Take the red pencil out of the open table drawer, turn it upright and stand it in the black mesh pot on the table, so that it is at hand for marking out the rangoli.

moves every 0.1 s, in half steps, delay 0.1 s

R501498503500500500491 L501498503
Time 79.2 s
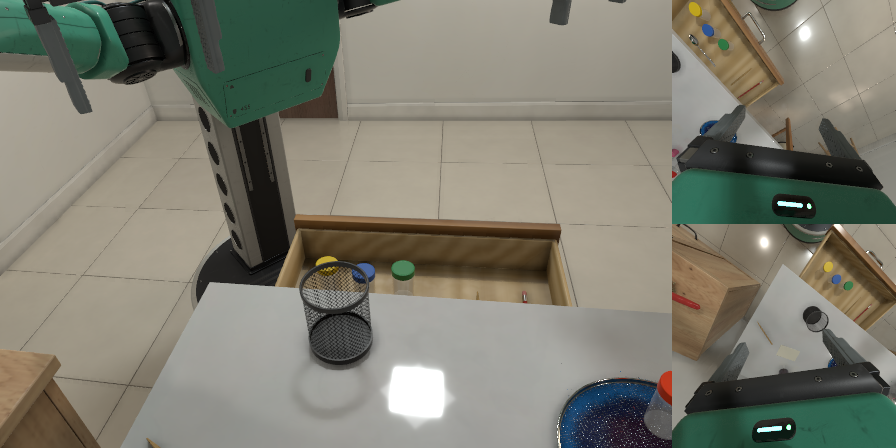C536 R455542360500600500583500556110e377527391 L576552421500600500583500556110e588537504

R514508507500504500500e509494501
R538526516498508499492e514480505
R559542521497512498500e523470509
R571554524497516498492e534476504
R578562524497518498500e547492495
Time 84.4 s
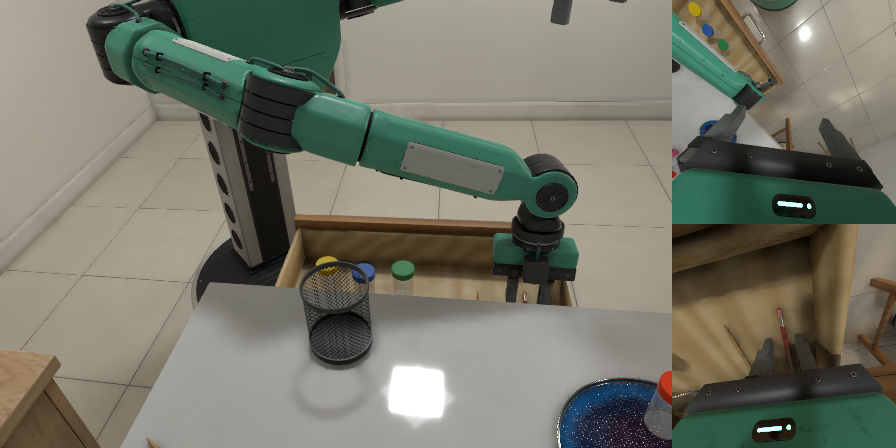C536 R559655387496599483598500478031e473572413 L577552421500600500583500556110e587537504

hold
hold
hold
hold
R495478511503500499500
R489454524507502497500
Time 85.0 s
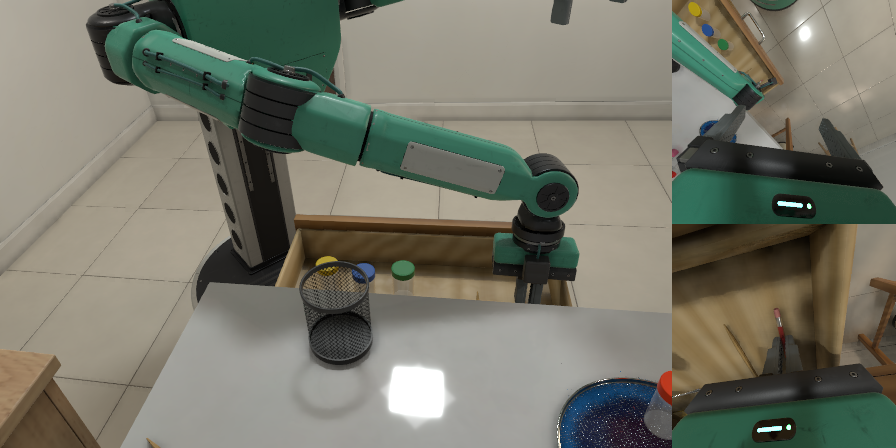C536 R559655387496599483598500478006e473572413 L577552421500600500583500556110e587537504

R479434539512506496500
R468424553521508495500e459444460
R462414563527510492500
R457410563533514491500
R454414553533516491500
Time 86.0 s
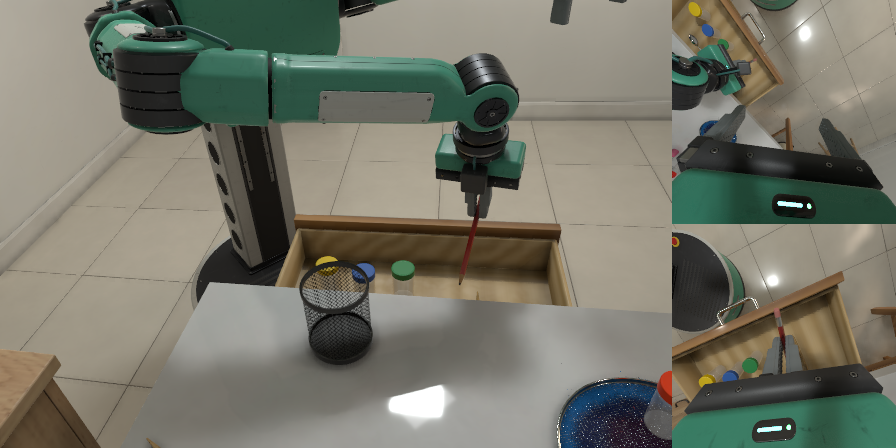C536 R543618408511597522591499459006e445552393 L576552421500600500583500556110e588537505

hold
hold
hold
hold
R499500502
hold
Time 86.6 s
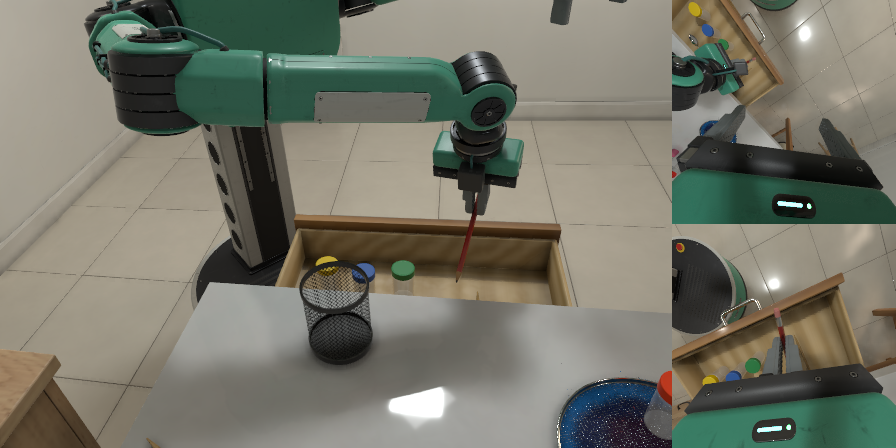C536 R543618408511597524591500459006e444552392 L576552421500600500583500556110e588537504

R497500501
hold
hold
R495486497504510498500
R491474492508520496500
R486462485512526493500
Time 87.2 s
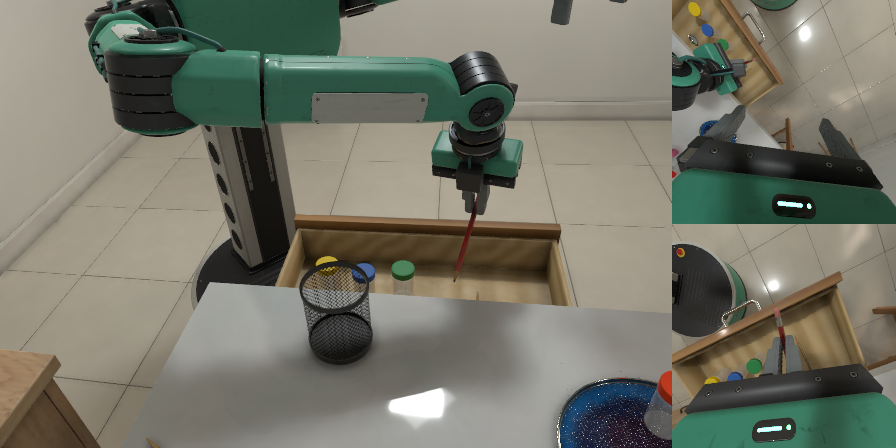C536 R542618408512596524590500456006e443552392 L577552421500600500583500556110e588537505

R482456480514528490500
R477452477515530489500
R474450475516530487500
R470452473517530485500e433494481
R469454471516530484500e429496483
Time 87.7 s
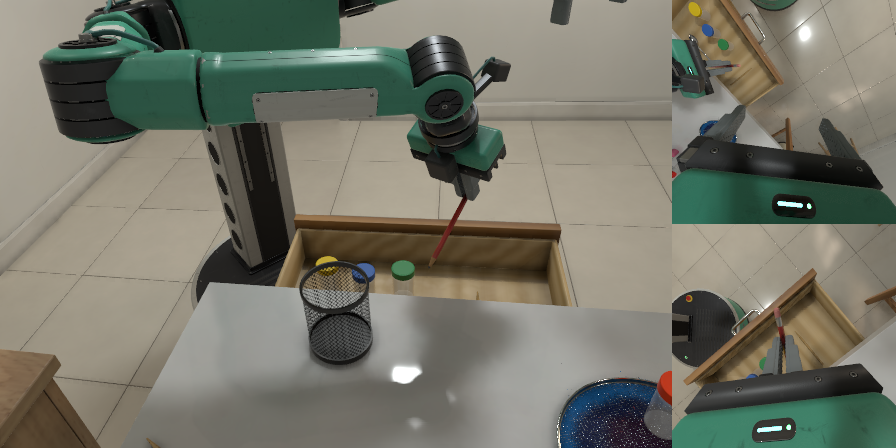C536 R538606402528591531575499434006e429550387 L576552421500600500583500556110e588537505

R468452469516530484500
R466452467514530483500
R465454466512528482500
R465456466511528481500
R464456464512528479500
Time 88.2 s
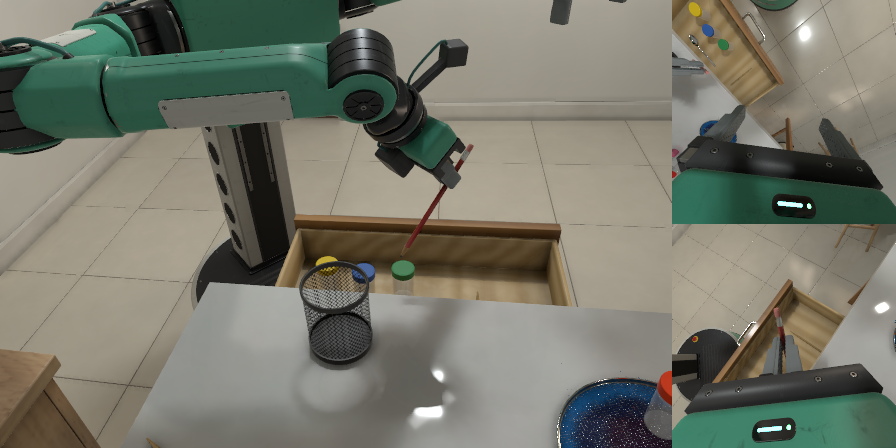C536 R528593393552579531552499415006e408549383 L576552421500600500583500556110e588537504

R463454462512528479500
R461454461510528478500
R461454461507528478500
R460456459506528477500e428502509
R459458457506526477500e432504512
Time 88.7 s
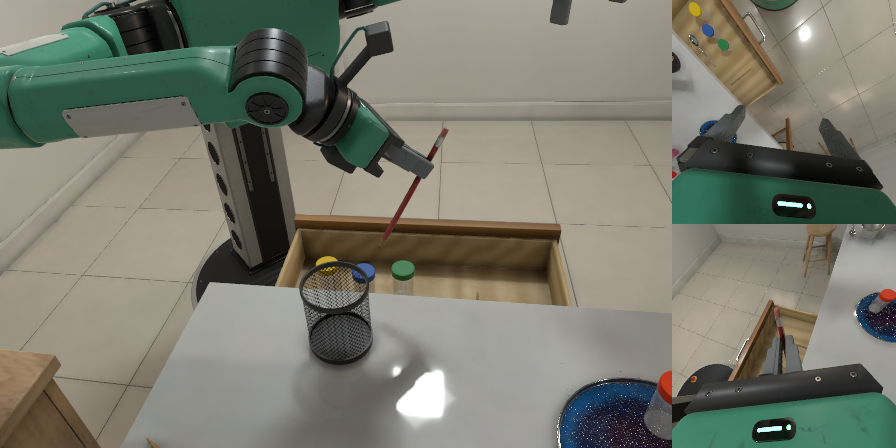C536 R518581382574564521527500404006e387551383 L576552421500600500583500556110e588537504

R458462455504526476500e433510513
R457466454502528475500e434512515
R452466450502528475500e434512518
R449468451502526475500
R452476453500524478500
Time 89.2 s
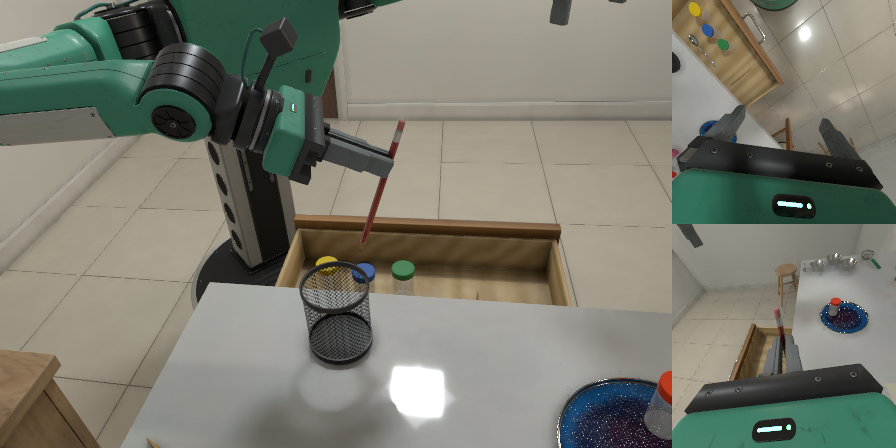C536 R508573370588547504504500400006e368552387 L576552421500600500583500556110e587537504

R458484459499520480500
R465490466498516484500
R472494474498512489500
R485496487
R494496498499502497500
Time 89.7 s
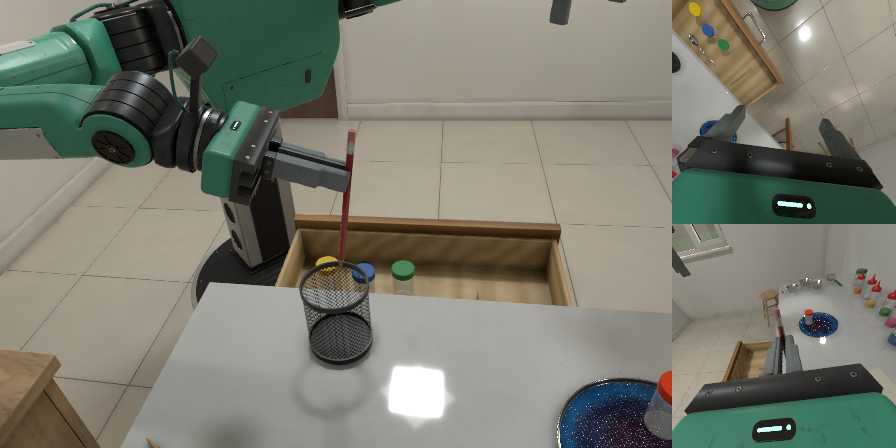C536 R496569358594531487487500401006e356556392 L576552421500600500583500556110e587537504

R501498503
hold
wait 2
R502496504
R504496505
hold
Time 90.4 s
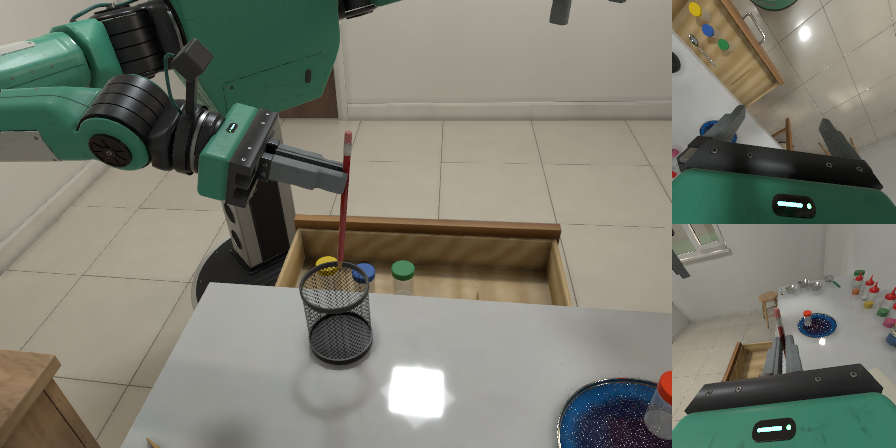C536 R496569358594531487486500401006e355556392 L576552421500600500583500556110e587537504

hold
hold
R502520504
R504544505
R505562503
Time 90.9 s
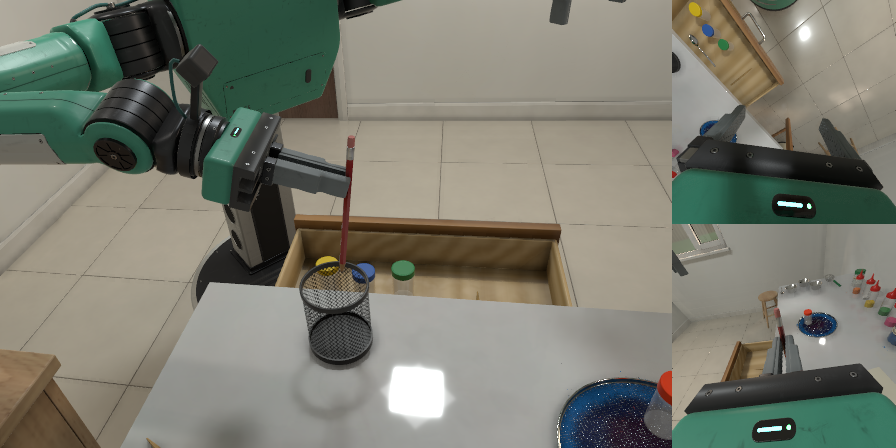C536 R497572359594531487486500401006e355556392 L576552421500600500583500556110e587537504

R503568502
R505566503e512518493
R506560502
R504550501
R503544499
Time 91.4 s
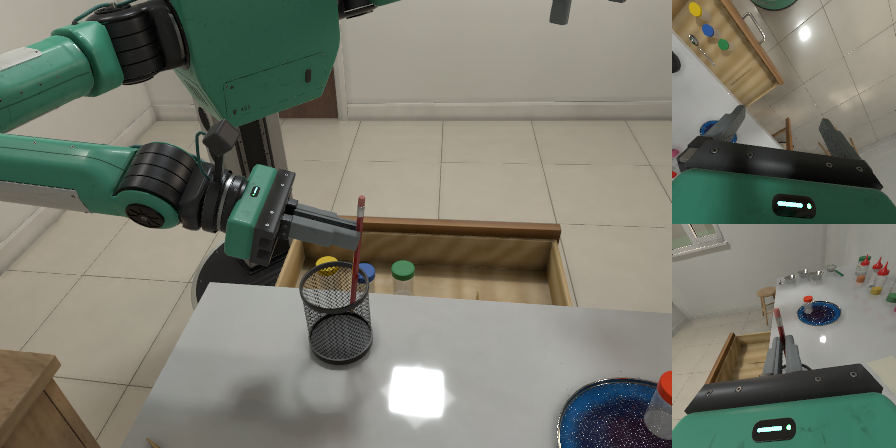C536 R498589359594531487486500401006e357562391 L576552421500600500583500556110e587537504

R500534500
R500528500
R501520503
R501514503
R501506503
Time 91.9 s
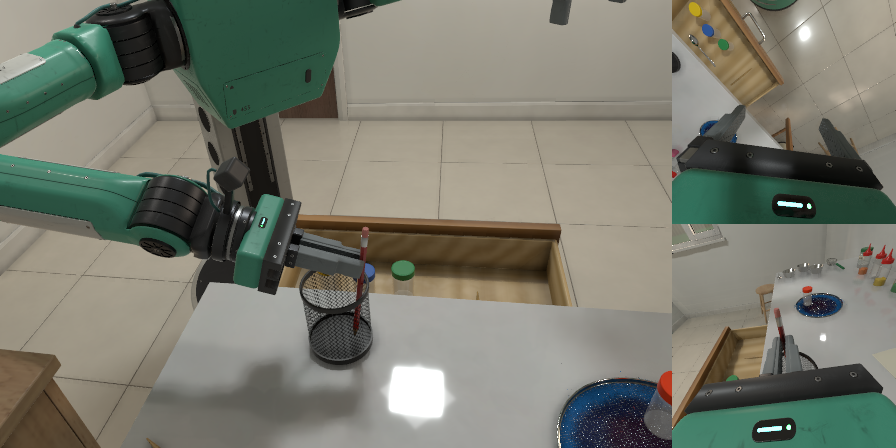C536 R498597358594531487486500401006e358567390 L576552421500600500583500556110e587537504

hold
hold
R501498503500500500524
hold
hold
hold
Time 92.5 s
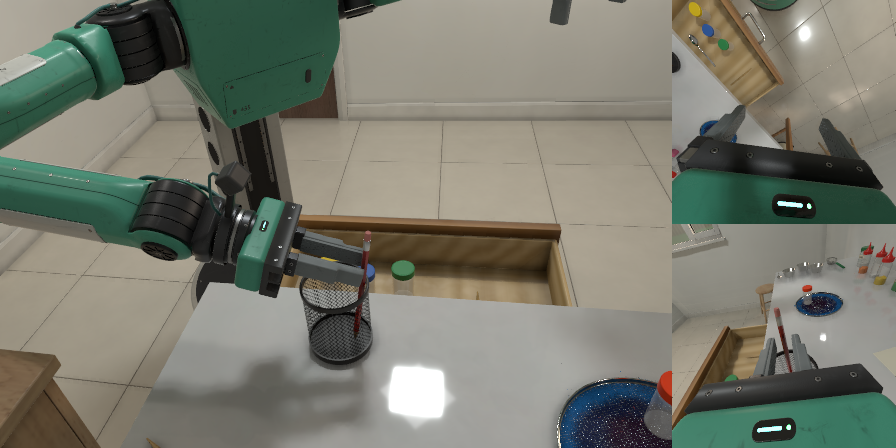C536 R498598358594531487486500401030e358567390 L576552421500600500583500556110e587537504

R497496505499500502519
R481488506
R464476507500500500515
R448460508
R439448512500500500515
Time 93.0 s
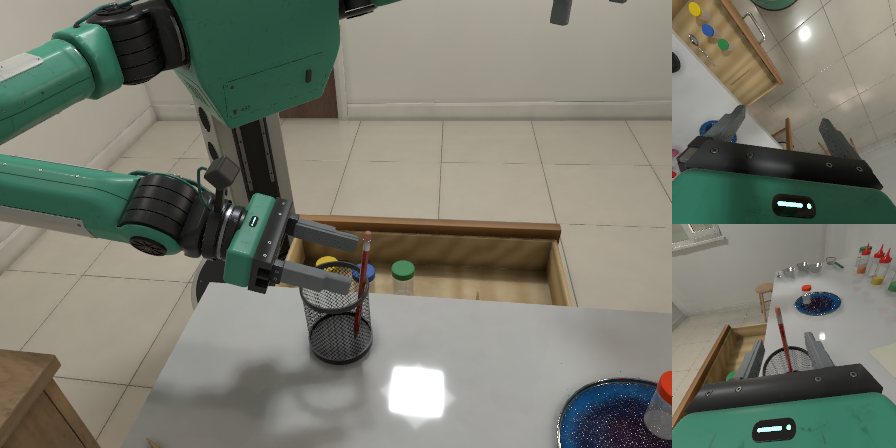C536 R495596359594531487486500401064e354567392 L576552421500600500583500556110e587537504

R441440513
R451438512498500499514
R462446510
R471458507500500500500
R485476504
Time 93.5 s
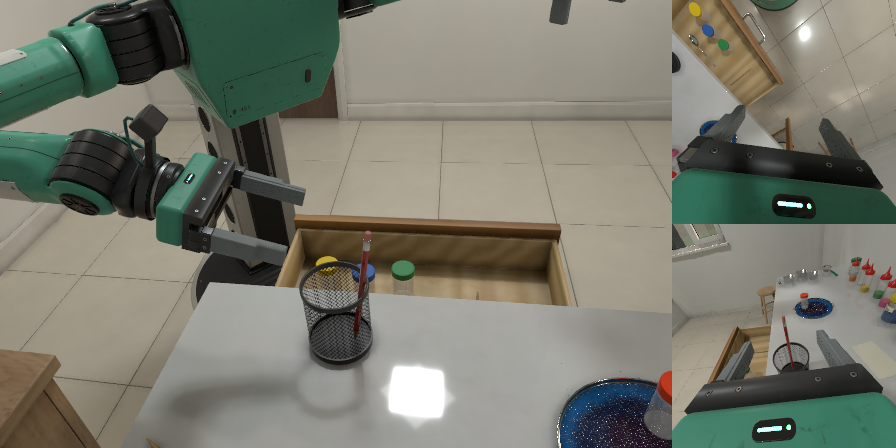C536 R480582361594531486486499401093e341565400 L576552421500600500583500556110e587537504

hold
R501498503
hold
hold
hold
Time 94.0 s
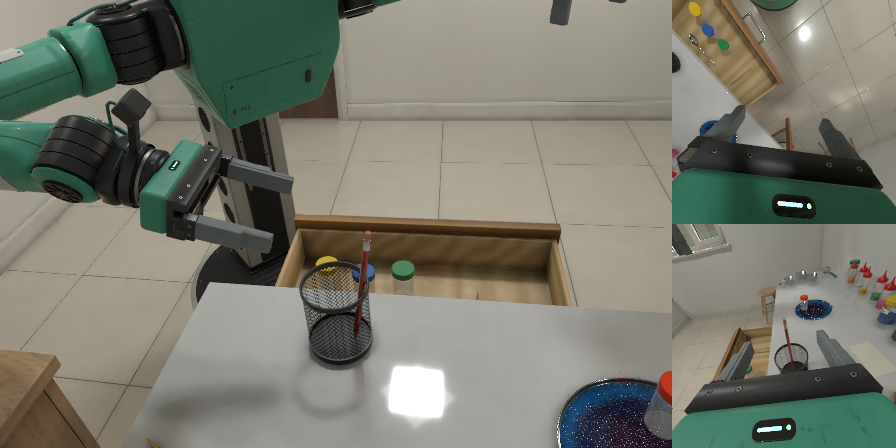C536 R478579361594531487486500401093e339564402 L576552421500600500583500556110e587537504

hold
hold
hold
hold
hold
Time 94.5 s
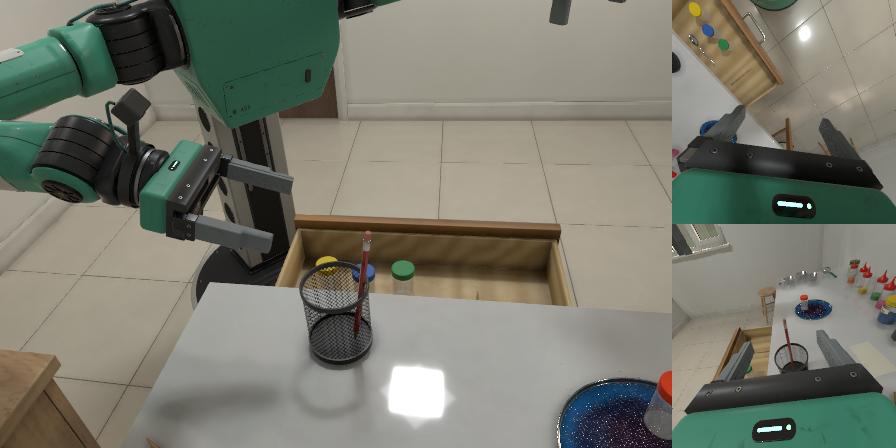C536 R478579361594531487486500401093e339564402 L576552421500600500583500556110e587537504

done
